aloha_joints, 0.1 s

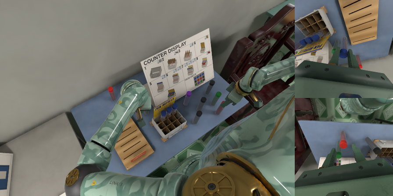R joints 27 58 -74 133 56 -92 87, 253 -218 140, 17 5 -99, -27 96 0, 50. L joints 50 42 -70 108 81 -96 58, 425 171 191, 17 -10 -98, 54 84 1, 24. Torso joints 455. Base. Camera 103 323 893, 43 -27 -86, -56 -83 -2
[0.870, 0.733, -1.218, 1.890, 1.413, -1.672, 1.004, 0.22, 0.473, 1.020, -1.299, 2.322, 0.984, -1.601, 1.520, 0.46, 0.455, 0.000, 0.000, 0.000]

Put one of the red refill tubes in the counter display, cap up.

[0.871, 0.726, -1.265, 2.044, 1.417, -1.769, 1.197, 0.13, 0.473, 1.021, -1.299, 2.320, 0.984, -1.598, 1.517, 0.46, 0.455, 0.000, 0.000, 0.000]
